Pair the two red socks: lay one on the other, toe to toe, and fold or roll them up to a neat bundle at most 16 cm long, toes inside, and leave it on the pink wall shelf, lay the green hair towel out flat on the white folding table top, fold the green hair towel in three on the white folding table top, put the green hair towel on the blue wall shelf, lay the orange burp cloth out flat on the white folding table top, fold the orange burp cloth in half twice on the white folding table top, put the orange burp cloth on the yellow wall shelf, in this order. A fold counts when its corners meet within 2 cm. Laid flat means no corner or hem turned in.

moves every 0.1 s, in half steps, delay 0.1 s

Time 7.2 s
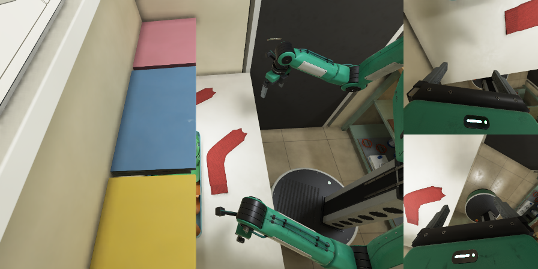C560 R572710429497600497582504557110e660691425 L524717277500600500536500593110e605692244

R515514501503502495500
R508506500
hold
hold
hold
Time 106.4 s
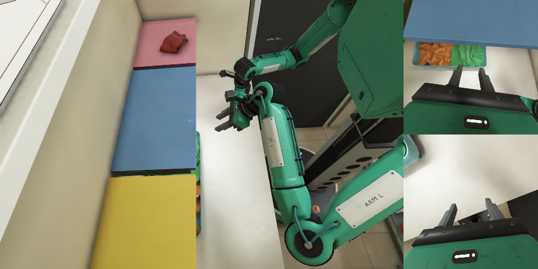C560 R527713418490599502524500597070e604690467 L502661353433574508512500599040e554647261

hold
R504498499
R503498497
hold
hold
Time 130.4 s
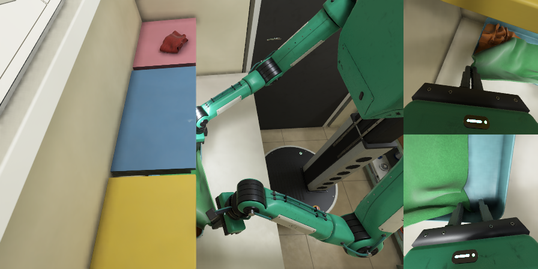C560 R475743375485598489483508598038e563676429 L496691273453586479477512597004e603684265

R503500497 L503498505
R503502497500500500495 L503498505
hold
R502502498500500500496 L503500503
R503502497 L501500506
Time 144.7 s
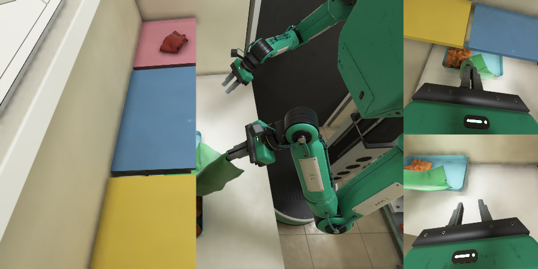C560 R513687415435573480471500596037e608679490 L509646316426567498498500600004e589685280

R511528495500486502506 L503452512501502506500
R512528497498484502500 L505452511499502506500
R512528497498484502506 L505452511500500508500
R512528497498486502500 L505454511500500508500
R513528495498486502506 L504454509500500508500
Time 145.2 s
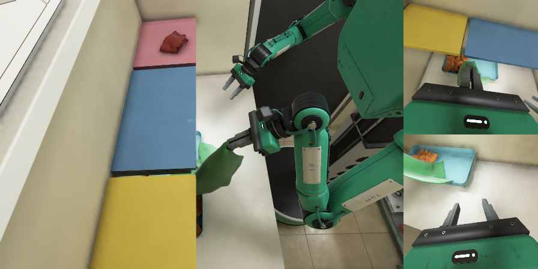C560 R515694415437572471458500591055e613676495 L510634319422562499498500600004e578681283

R513528495500486502500 L502452510500500508500e452452457
R511526495500486502500 L502456510502500508500e447430418
R507514494 L500472502e466446432
hold
L502496500500502500500
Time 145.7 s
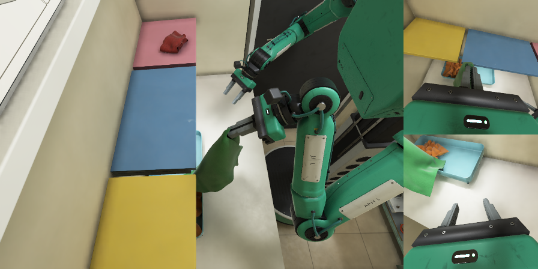C560 R517701414440571464448500586061e616673499 L509624321418557498498500600004e567670274

R502500502
hold
hold
hold
L503498497
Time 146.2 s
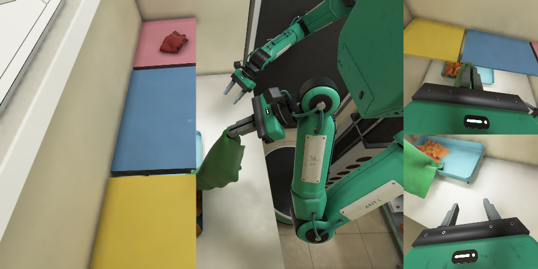C560 R517701414440571464448500586061e616673499 L509623322418557499498500600004e567669273

hold
hold
hold
hold
hold
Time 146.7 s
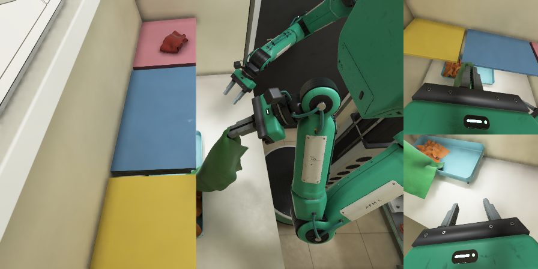C560 R517701414440571464449500586061e616673499 L509623321418557499498500600004e567669273

hold
hold
hold
hold
hold
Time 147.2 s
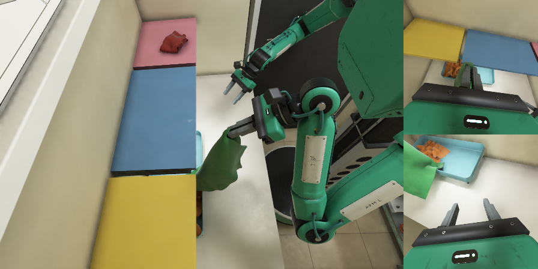C560 R517701414440571464449500586061e616673499 L509623321418557499498500600004e567669273

hold
hold
hold
hold
hold
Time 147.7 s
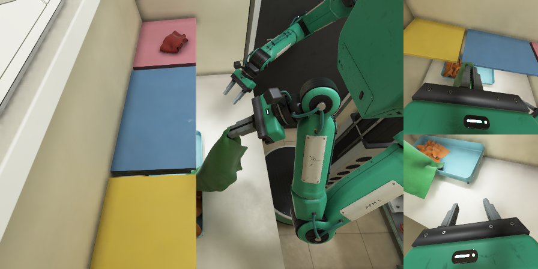C560 R517701414440571464449500586061e616673499 L509623321418557499498500600004e567669273

hold
hold
hold
hold
hold
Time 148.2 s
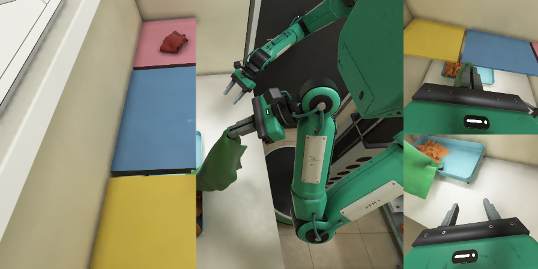C560 R517701414440571464449500586061e616673499 L509623321418557499498500600004e567669273

hold
hold
hold
hold
hold
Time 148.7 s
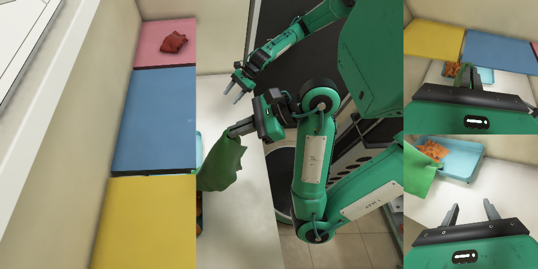C560 R517701414440571464449500586061e616673499 L509623321418557499498500600004e567669273

hold
hold
hold
hold
hold
hold
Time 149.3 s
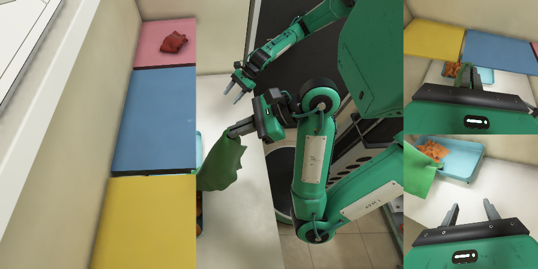C560 R517701414440571464449500586061e616673499 L509623321418557499498500600004e567669273

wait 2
R511508469500502508503
R520520440499504513500
R524526425497504515495
R523524429500504516494
R523526429500506516500
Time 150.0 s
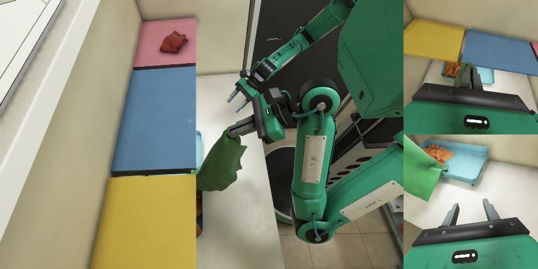C560 R521706403433565464451497587058e621681490 L510623321418557498498500600004e567669273

R522524432497506515500
R520524434497504515500
R519524436499504515500
R517526437499506515503e540524421
R516524435499506515497
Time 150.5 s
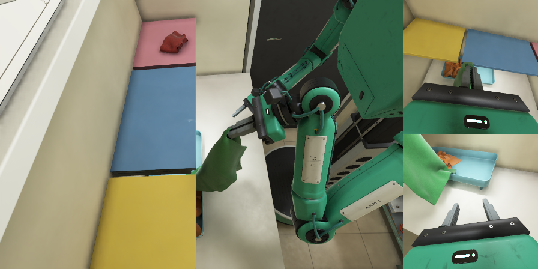C560 R526712385423555467455492589058e633691470 L509623321418557498498500600004e567669273

R517524437501504512500
R515524437504504509500
R513524440506504507500
R513524440506504507500
R514526442506504507500
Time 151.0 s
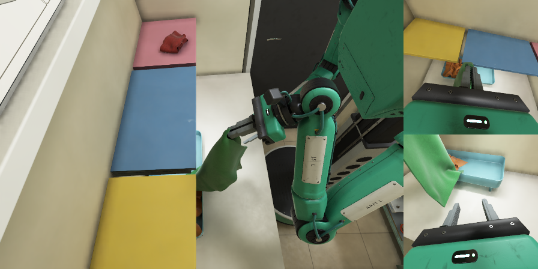C560 R529719369417548471460485590055e643695449 L509623321418557498498500600004e567669273

R512526442504504507503e518502426
R514526444505504505500
R514524444505504505495
R512524444505504505500
R512526444504504507500
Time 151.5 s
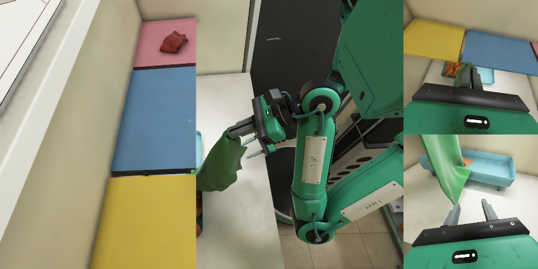C560 R532726353414545477464479591052e649695430 L509623321418557499498500600004e567669273

R510526444506506507500e500490436
R509524449505504505500e485498458
R506512470503502503500
R504504491
hold
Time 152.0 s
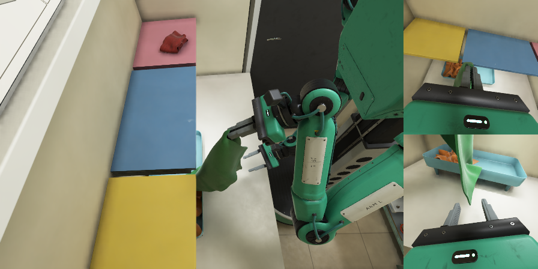C560 R534732342411542481468474591052e648693416 L509623321418557499498500600004e567669273

hold
hold
hold
R501500504
hold
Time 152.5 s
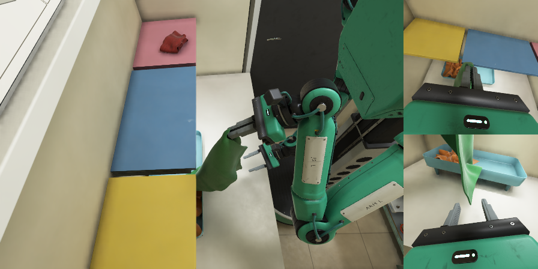C560 R534732342411542481468474591052e649693416 L509623321418557499498500600004e567669273

hold
hold
hold
R500498502
hold
L503498503
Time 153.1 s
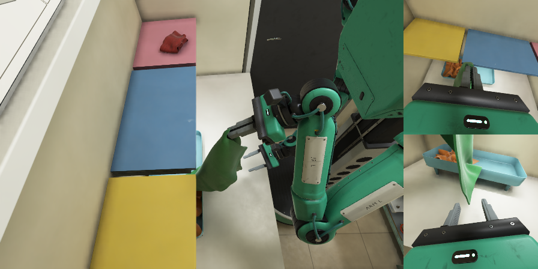C560 R534732342411542481468474591052e648693417 L509623321418557499498500600004e567669273

hold
hold
hold
R485508497e475504497
R469518490e449510501
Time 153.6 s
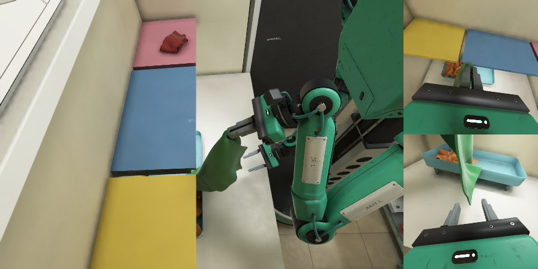C560 R533732342411542481468474591052e648693417 L510623321418557499498500600004e567669273

R458522487e431514505
R461522488500500500503
R467518491
R476514493500500500496
R485510495e469502499
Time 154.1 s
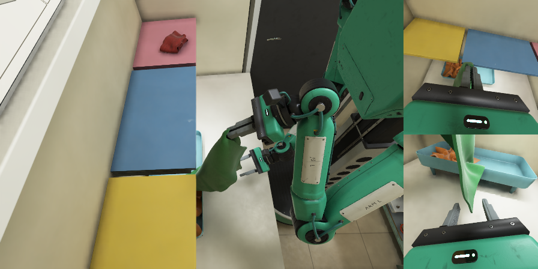C560 R523738339411542481469474591055e636696416 L509624321418557499498500600004e567669273

R489504496
R494502501e481502506
hold
hold
R504498501500500500487
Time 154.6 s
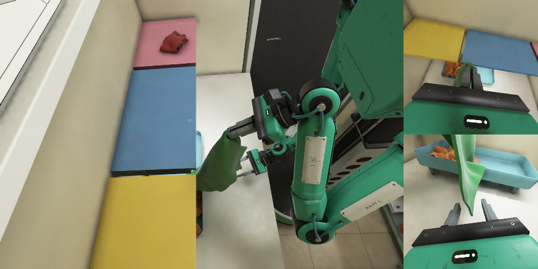C560 R521739338411542481469474591051e631696416 L509623321418557499498500600004e567669273

hold
hold
R500498502
R500498502500500500487
hold
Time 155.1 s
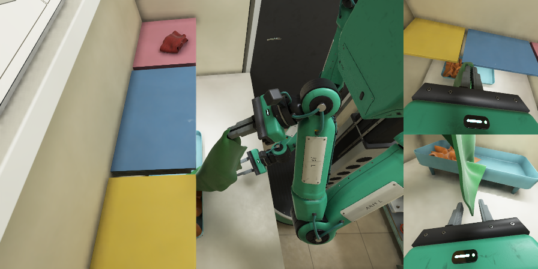C560 R521739338411542481469474591028e631696416 L509623321418557499498500600004e567669273

hold
R502498502498500500488
hold
R500498502500500500500
hold
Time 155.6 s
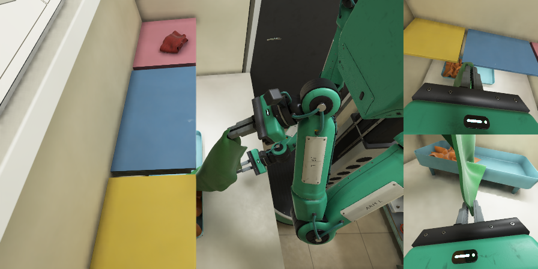C560 R521739338411542481469474591013e631696416 L509623321418557499498500600004e567669273

R500498502500500500487
hold
R502498502
hold
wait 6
R500496520506496499500 L502504500502502500500
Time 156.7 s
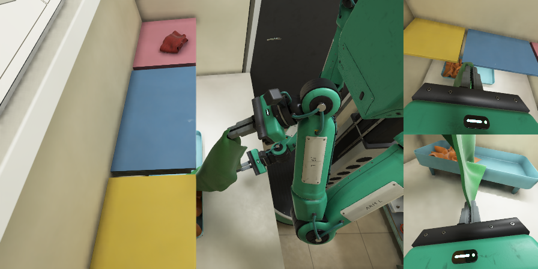C560 R521739338411542481468474591003e631696416 L509623321418557499498500600004e567669273

R498494539512492499500 L501510496
R497492550514492499500 L501512494502504498500
R497488550514492499500 L501514494502504498500
R495488552514492499500 L501514494
R496486554514492499500 L501516494502502498500
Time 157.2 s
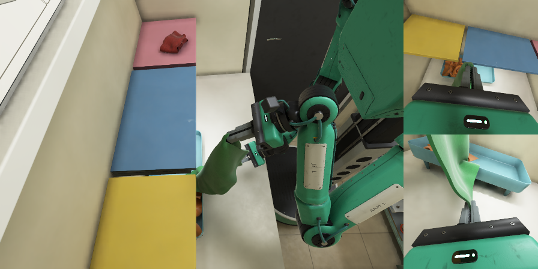C560 R520737348413545480462466586003e632697424 L509627319419559501500498600004e571671271

R494484555514492499500 L501518494502504498500
R494484555516490498500e479502564 L498520492503504497500
R492482557518488498500 L500520492503504497500
R493480559520488498500 L499520494503504497500
R491476561520488498500 L499522494503506497500
